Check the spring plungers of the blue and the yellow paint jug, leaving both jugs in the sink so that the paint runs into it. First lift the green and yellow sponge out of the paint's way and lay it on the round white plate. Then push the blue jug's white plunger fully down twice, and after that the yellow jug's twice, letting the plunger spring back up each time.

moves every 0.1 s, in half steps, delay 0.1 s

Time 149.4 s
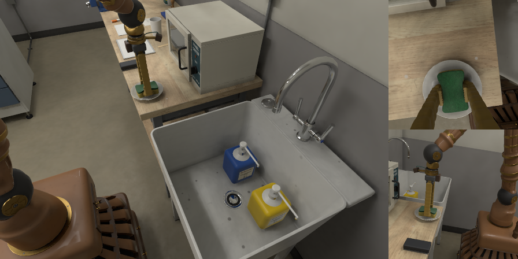C546 R447654462500600500539500408047

hold
hold
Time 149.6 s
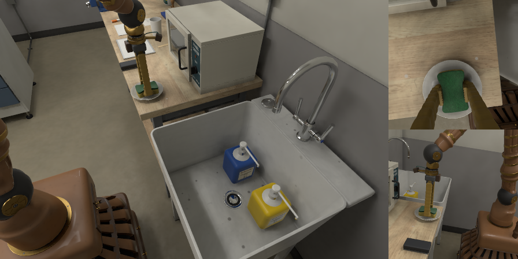C546 R447654462500600500539500408048

hold
hold
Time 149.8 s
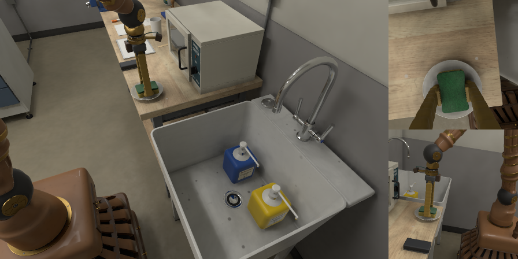C546 R447654462500600500539500408062

hold
hold
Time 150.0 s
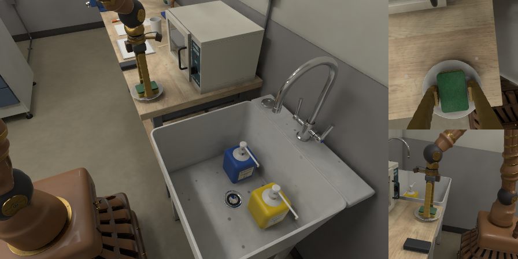C546 R447654462500600500539500408076

R500482500
R501452502
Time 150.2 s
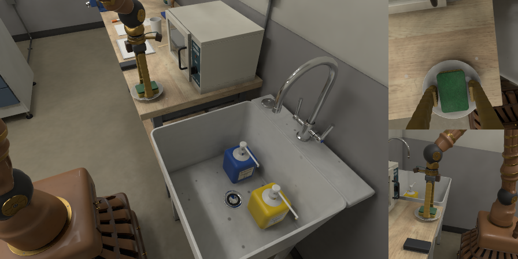C546 R447654462500600500539500408076

R507432501
R515430494
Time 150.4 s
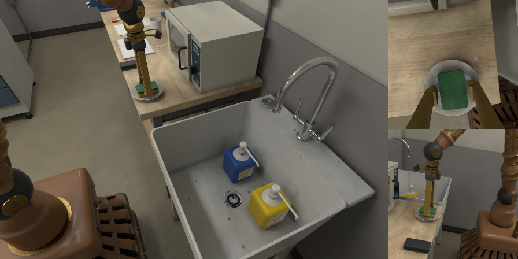C546 R447647462500600500539500408076

R515448490
R509476495
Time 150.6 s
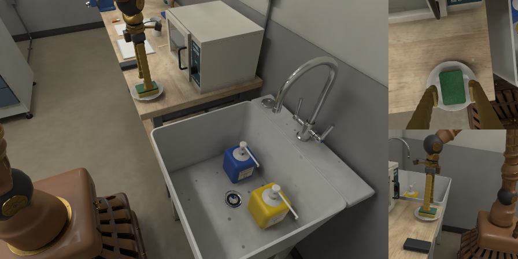C546 R449640461500600500539500408076

hold
hold
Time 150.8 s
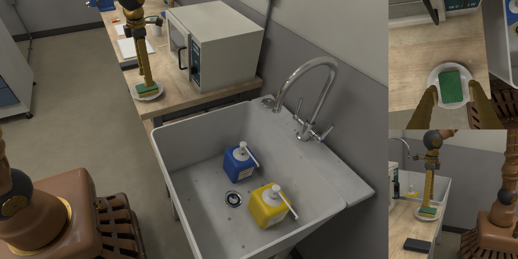C546 R450639461500600500539500408076

hold
R527496483499500498460
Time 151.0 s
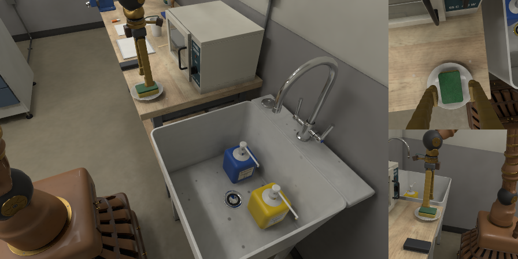C546 R450639461500600500539500408076

R557492466500500500460
R582488454500502500460
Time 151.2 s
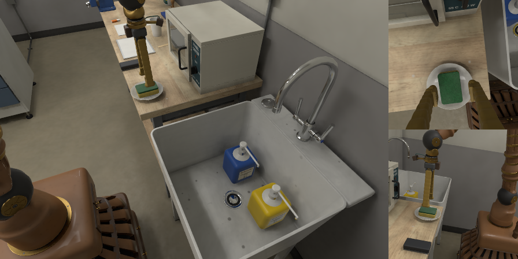C546 R454638459500600500540500408076

R594490451
R600498445499500498460
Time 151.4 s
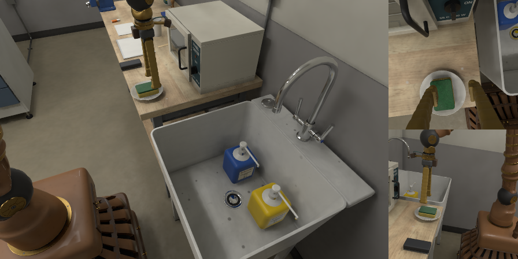C546 R466637452499600501539501408068

R601508442498500496460
R598516442498500496460
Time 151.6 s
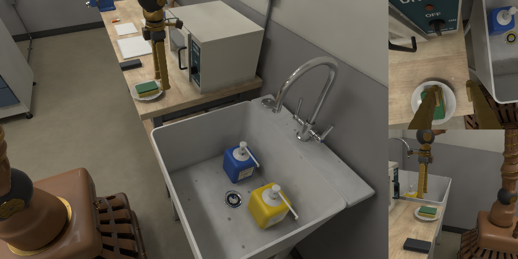C546 R474637448498600501539502408055

R595520443498500496460
R594524442498500496460
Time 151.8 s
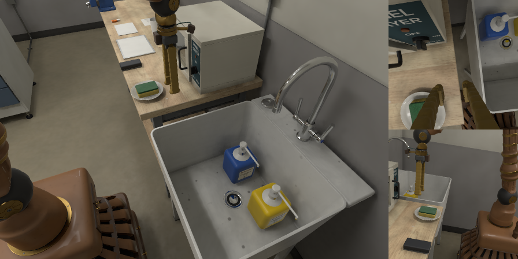C546 R484639442498600501539502408037

R592528443496500497464
R595532443
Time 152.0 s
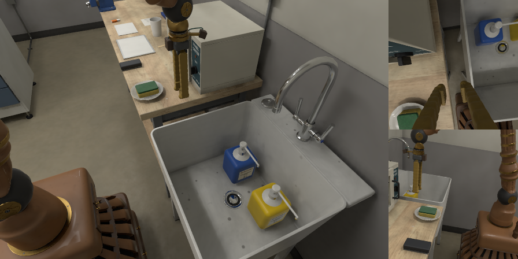C546 R494642436498600501539502408031

R598538446
R600536450
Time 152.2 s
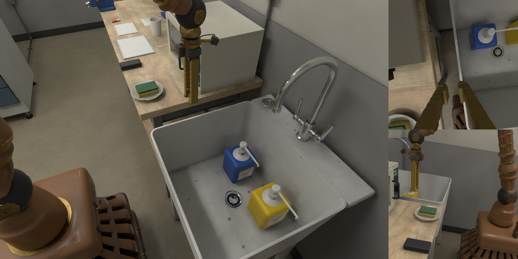C546 R504645430498600501539501408015

R599534452
R599534457
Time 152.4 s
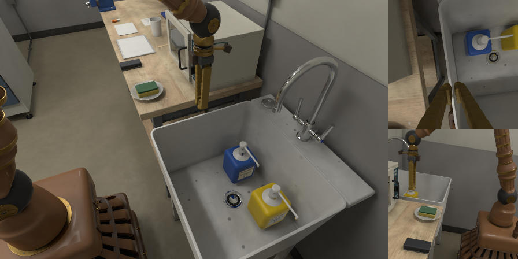C546 R517650423498600501539501408000

R598538459
R596542459
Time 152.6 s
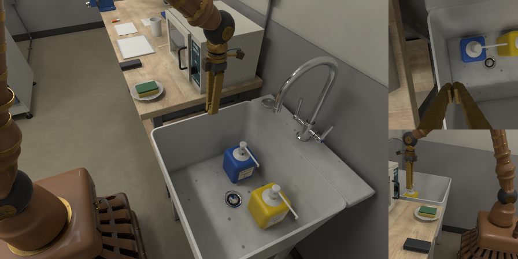C546 R525653420498600501539501408000

R591546459
R583552461
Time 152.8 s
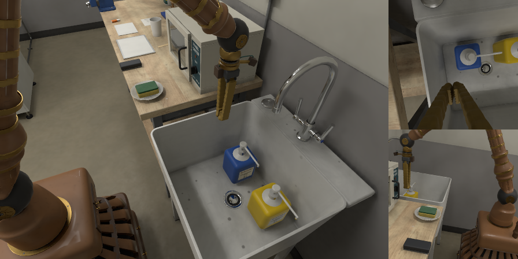C546 R537659414498600500539501408000

R576556464
R565560468
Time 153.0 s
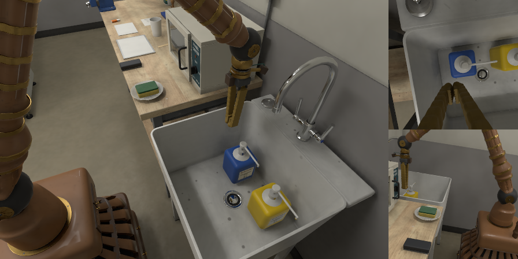C546 R543663411498600500539501408000

R551558477
R535552484
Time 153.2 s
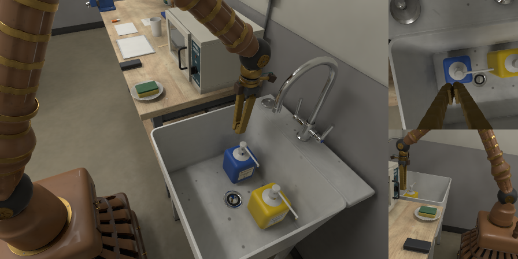C546 R551671408498600500539501408000

R519542490
R509524495
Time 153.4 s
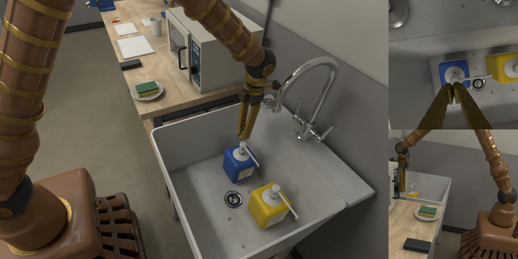C546 R553676407499600500539500408000

hold
hold
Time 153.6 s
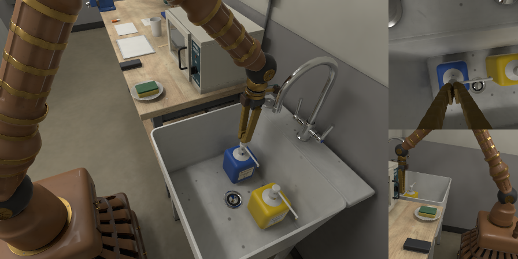C546 R554677406499600500539500408000

hold
hold
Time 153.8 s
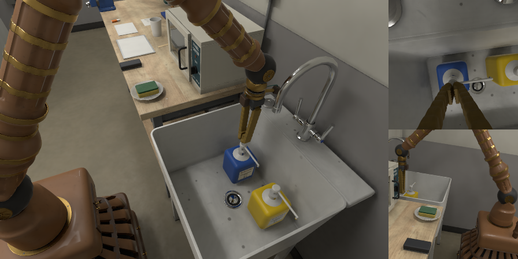C546 R554677406500600500539500408000

R503514501
R504530500
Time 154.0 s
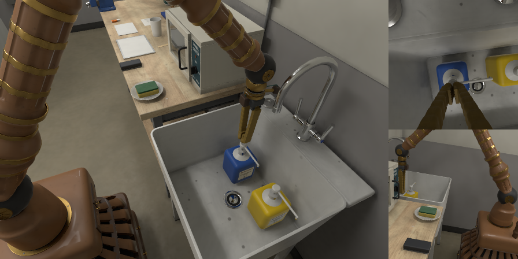C546 R554677406500600500539500408000

R503536501
R500532500
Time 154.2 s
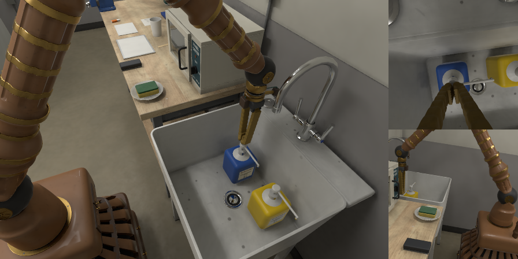C546 R554681406500600500539500408000

R498530501
R498526501
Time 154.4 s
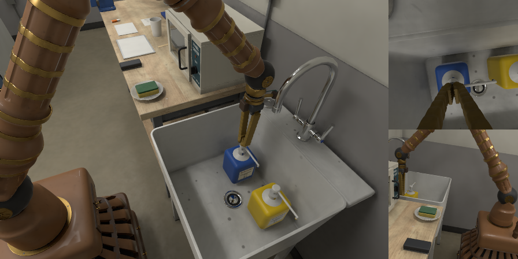C546 R554684407499600500539500408000

R498520501
R501516502
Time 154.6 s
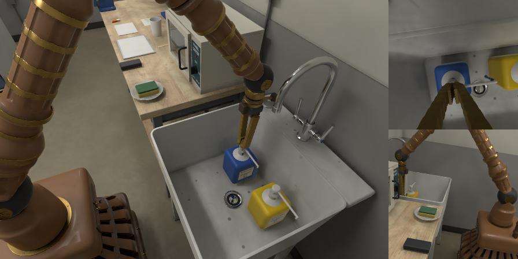C546 R554687407500600500539500408000

R501512502
hold
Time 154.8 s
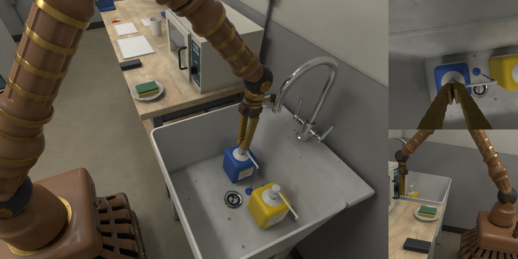C546 R554687407500600500539500408000

hold
hold
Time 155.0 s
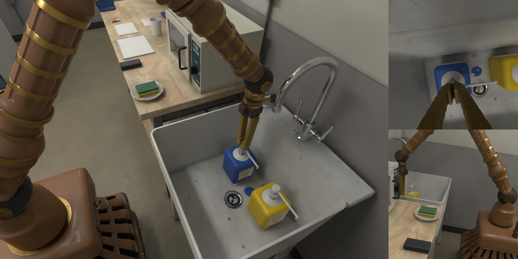C546 R554687407500600500539500408000

R501514502
R501516502
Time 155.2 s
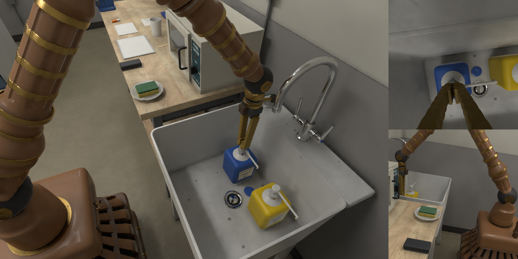C546 R554687407500600500539500408000

R501518502
hold
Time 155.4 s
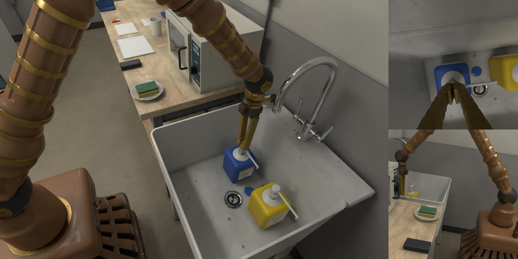C546 R554687407500600500539500408000

hold
R501498502
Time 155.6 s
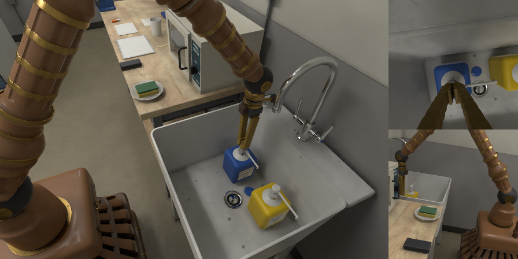C546 R554687407500600500539500408000

R499480503
R499472503
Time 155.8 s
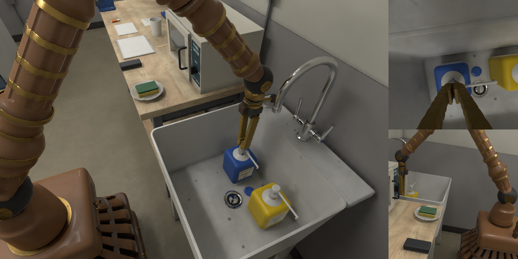C546 R554686407500600500539500408000

R501476502
R501482502
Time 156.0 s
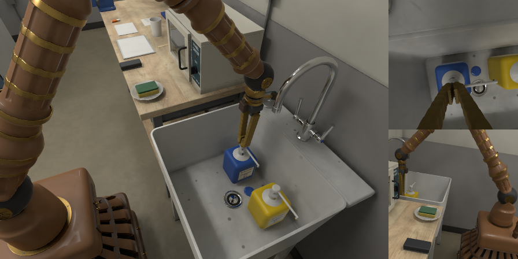C546 R554683407500600500539500408000

R500492500
R499510498
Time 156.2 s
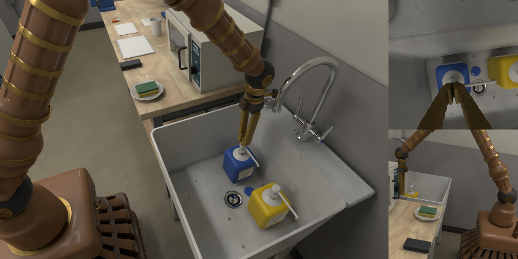C546 R554681407500600500539500408000

R499524498
R500530500
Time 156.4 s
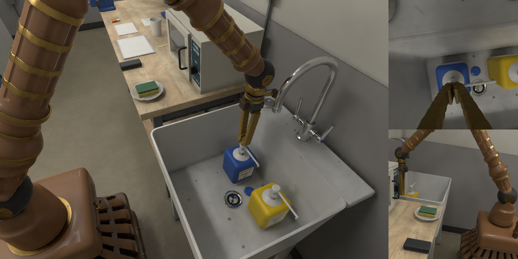C546 R554683407500600500539500408000

R500528500
R500526500
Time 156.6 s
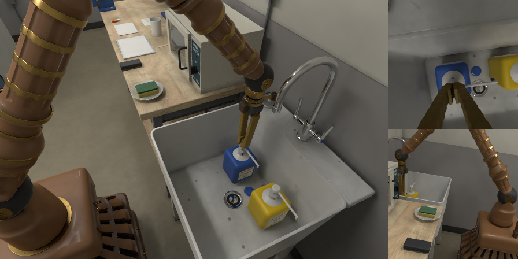C546 R554686407500600500539500408000

R500524500
hold
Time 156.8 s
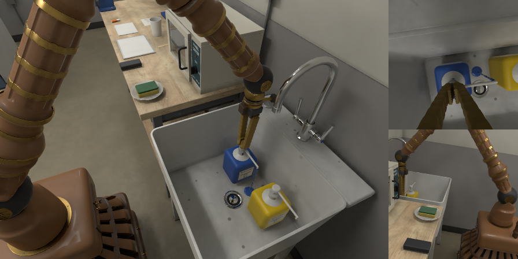C546 R554687407500600500539500408000

hold
hold
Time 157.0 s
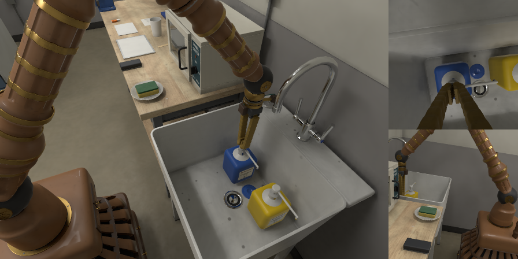C546 R554687407500600500539500408000

hold
R499496498
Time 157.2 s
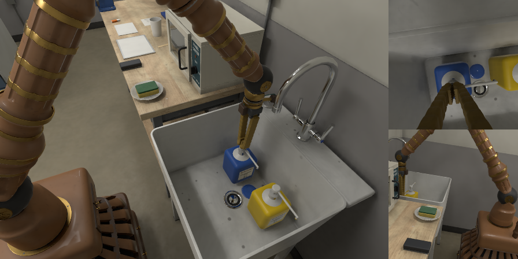C546 R554687407500600500539500408000

R496470493
R484446483
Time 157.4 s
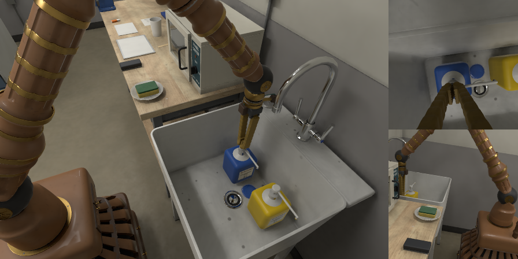C546 R554684406500600500539500408000

R469434471
R457428457
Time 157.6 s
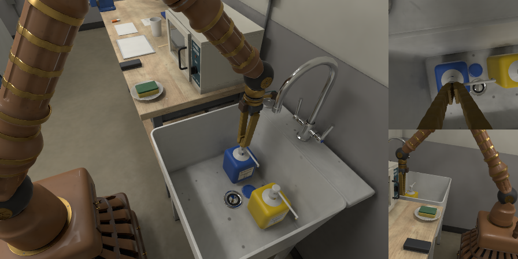C546 R551677403500600500539500408000

R449434441
R450446427
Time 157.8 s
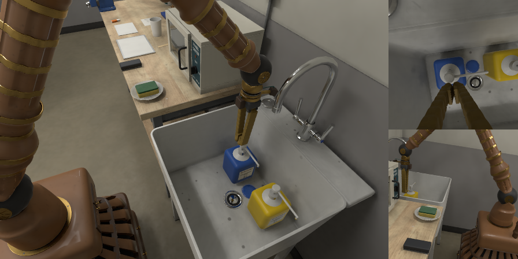C546 R547672399500600500539500408000

R456458417
R470470405
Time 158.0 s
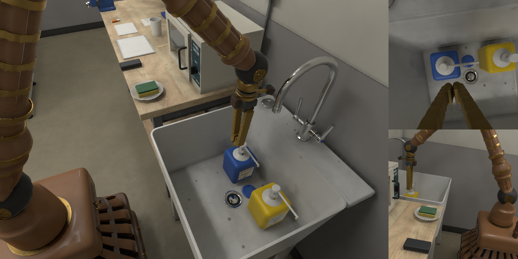C546 R542667391501600501539500408000

R484476400498500501500
R506482400
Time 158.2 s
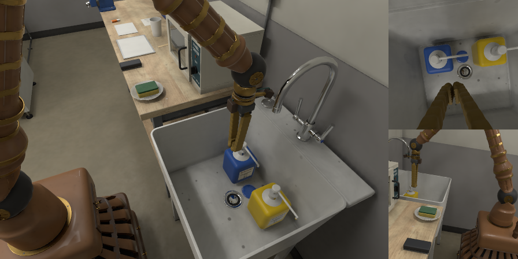C546 R539664381500600501539501408000

R525486401
R548494407
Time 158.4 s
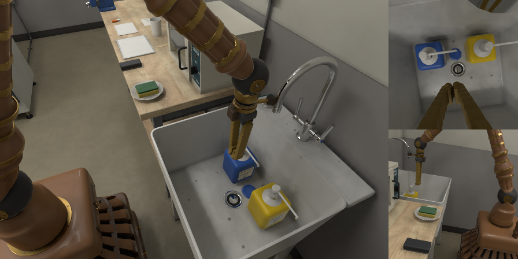C546 R541662368500600501539501408000

R567500417
R585510435
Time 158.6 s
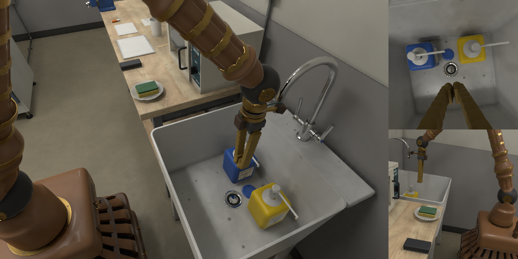C546 R546661360500600501539501408000

R595518452
R594528473
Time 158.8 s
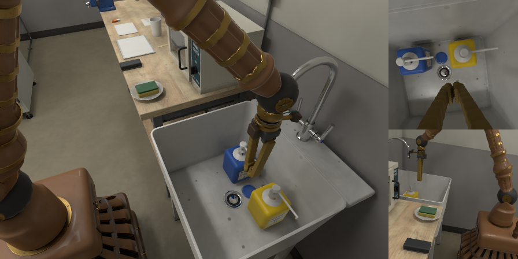C546 R555663354499600501539501408000

R588536487
R574544499
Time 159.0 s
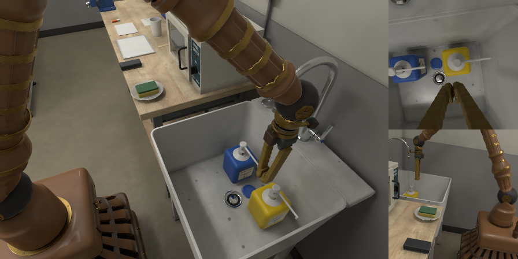C546 R565666352499600501539501408000

R556548504
R535544506
